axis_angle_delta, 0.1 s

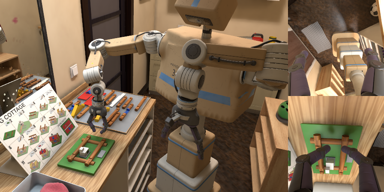R 336 -364 90, 10 3 -99, -45 89 -2, 24, tips 0 -21 145, 0 20 146. L 375 163 338, 0 0 -100, 0 -100 0, 126, tips 0 75 146, 0 -74 147. Base. Camera 908 481 841, -65 -60 -48, -69 72 3

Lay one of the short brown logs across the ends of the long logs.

right position: -3.0 -5.5 0.7; rotation: -0.04 1.00 0.00 0.7; gripper: 2.5; thumb: 0.0 0.0 0.0; index: 0.0 0.0 0.0
left position: 0.0 -0.1 0.0; rotation: 0.07 -1.00 -0.05 0.1
base: 0.0 0.0 0.0
